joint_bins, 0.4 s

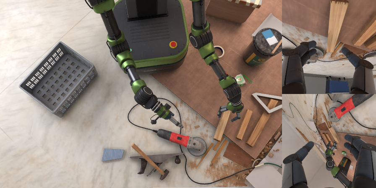R joints -18 12 97 42 -40 154, 633 49 348, 33 60 -73, -70 -36 -62, 80, tips 0 -49 146, 12 48 147, -12 48 147. L joints 24 14 68 -7 -38 -130, 613 404 134, 36 -21 -91, 50 86 0, 66, tips 0 42 145, 12 -41 147, -12 -41 147. Torso joints 5. Camera 835 -166 1648, -27 4 -96, 11 99 1

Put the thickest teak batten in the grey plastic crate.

128 128 128 128 128 128 163 128 128 128 128 128 128 128 128 128 130 135 103 126 147 129 134 128 128 128 128 128 128 128 128 128 128
